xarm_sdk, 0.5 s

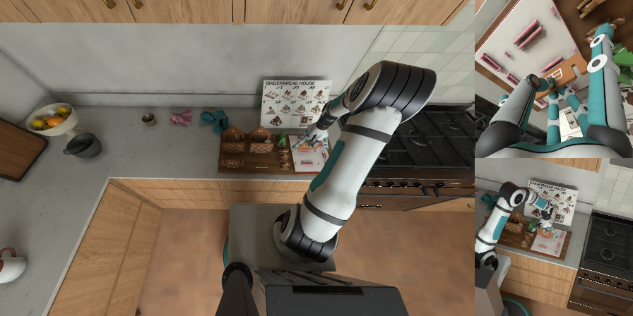R 555 -219 117, 4 1 -100, 100 0 4, 2, tips 0 -9 145, 94 -31 144, 6 7 147, -6 7 147, -94 -31 144. Camera 11 185 851, 51 1 -86, 1 -100 0
arm.set_servo_cartesian([555.2, -219.2, 117.4, 177.7, -0.6, 89.9])
arm.set_gripper_position(11)
arm.move_thumb(0.0, -8.7, 145.5)
arm.move_index(94.3, -30.8, 143.6)
arm.move_middle(5.8, 7.3, 146.6)
arm.move_ring(-5.6, 7.3, 146.9)
arm.move_little(-94.3, -30.8, 143.5)

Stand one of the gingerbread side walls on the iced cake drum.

arm.set_servo_cartesian([556.2, -222.3, 104.1, 177.1, 0.0, 89.6])
arm.set_gripper_position(45)
arm.move_thumb(0.0, 11.9, 131.4)
arm.move_index(99.0, -32.4, 140.0)
arm.move_middle(-7.5, -9.7, 131.7)
arm.move_ring(7.3, -10.0, 132.0)
arm.move_little(-99.0, -32.4, 140.0)
